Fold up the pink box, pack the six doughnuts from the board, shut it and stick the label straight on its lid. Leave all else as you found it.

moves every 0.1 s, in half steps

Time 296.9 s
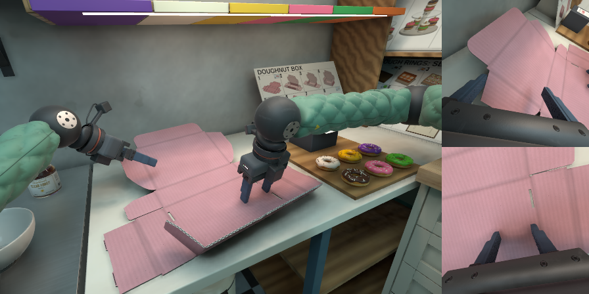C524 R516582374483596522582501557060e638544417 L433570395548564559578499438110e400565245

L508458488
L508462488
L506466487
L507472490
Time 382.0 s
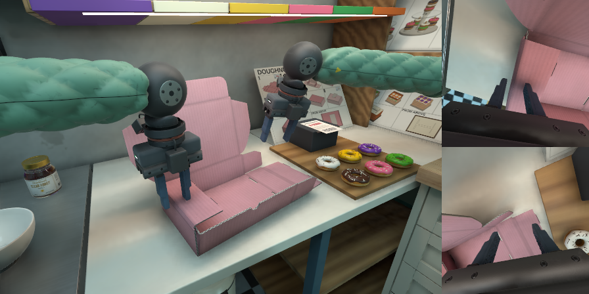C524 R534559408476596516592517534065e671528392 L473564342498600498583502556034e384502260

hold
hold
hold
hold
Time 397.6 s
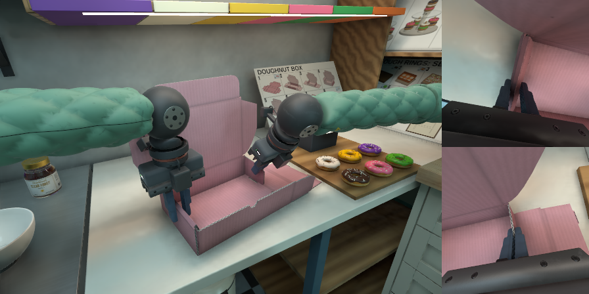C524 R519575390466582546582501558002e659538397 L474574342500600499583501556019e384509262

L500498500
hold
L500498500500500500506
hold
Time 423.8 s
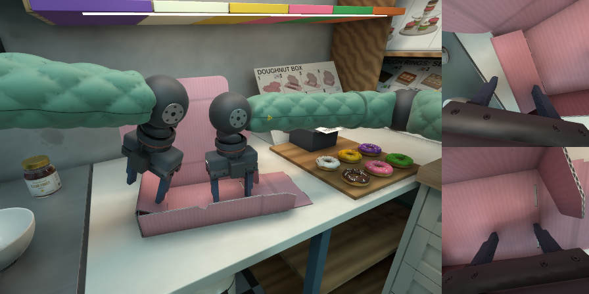C524 R501583371498600501596502530070e623544405 L451564357463592516583540461068e388491264

L496502489499472497496
L498500490499474497500
L500500491499474497494
L503502490499472493500e504508511
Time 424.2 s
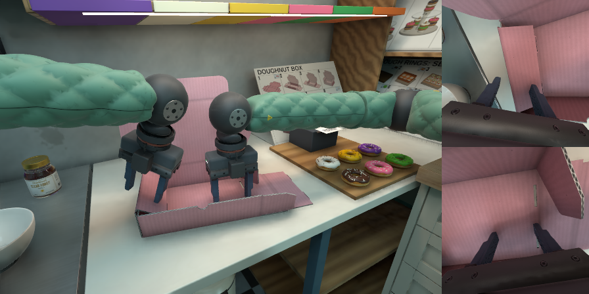C524 R501583371498600501596502530070e623544405 L451565355463592507590538479058e389493265

L503502490498474490495
L503502490499476488500
L502504492500476487494
L504506493501476485500
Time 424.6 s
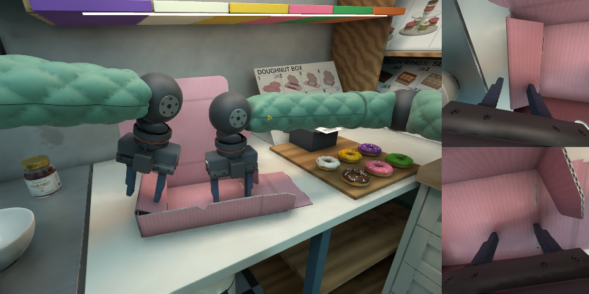C524 R501583371498600501596502530070e623544405 L452566353469595501595531494047e388494264

L504506493499476484494
L504504493500478482500
L504504496504480479496
L504504496504484479500
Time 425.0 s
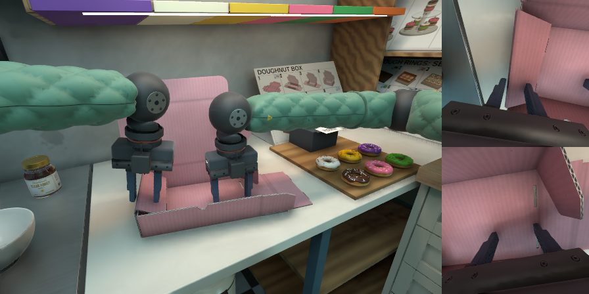C524 R501583371498600501596502530070e623544405 L452568351483598497598517512037e385499261

L504504496504488479500
L505502498504492484500
L504502497504494488500
L503498499501498494500
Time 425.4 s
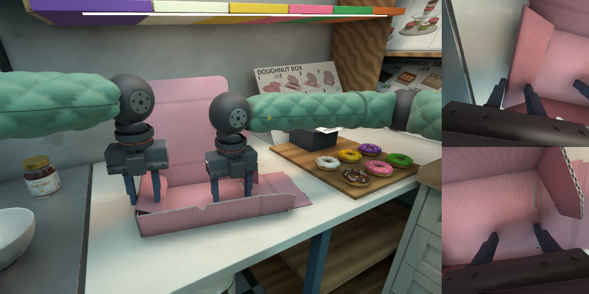C524 R501583371498600501596502530070e623544405 L453569350495600499598505519037e382503256

L503498499499500497503
hold
hold
L501498498502500501497
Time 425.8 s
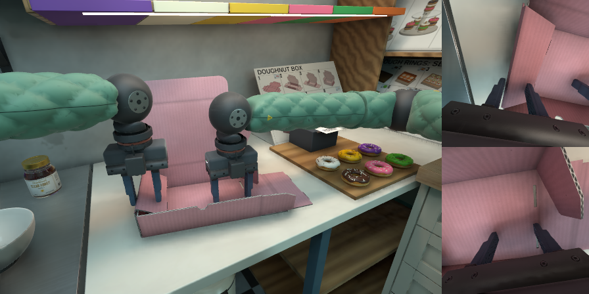C524 R501583371498600501596502530070e623544405 L453569350496600498598504519040e382504256

Le502500505
hold
hold
hold
L501500498
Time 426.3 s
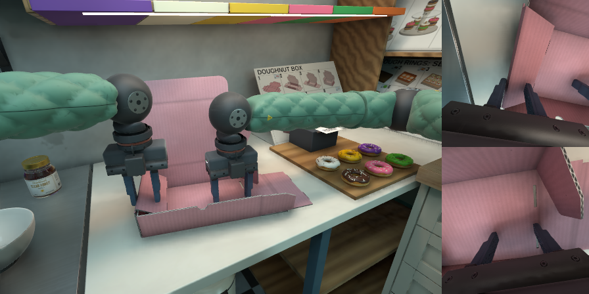C524 R501583371498600501596502530070e623544405 L453569350496600499598504519036e382503256

L499502497499500497500
L499504497499502497497
L499506497
L501506498500500500500
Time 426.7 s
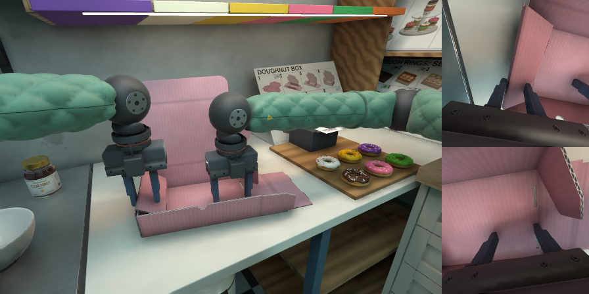C524 R501583371498600501596502530070e623544405 L452569350498600499598503518035e382504255

L501508498
L501508498
L501510498500500500497
hold
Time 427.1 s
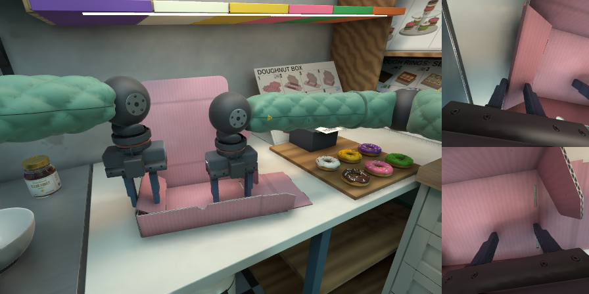C524 R501583371498600501596502530070e623544405 L452570350498600499598502519034e382504255

L501508498499500502496
L501508498499500502509
L501508498500500500515
hold
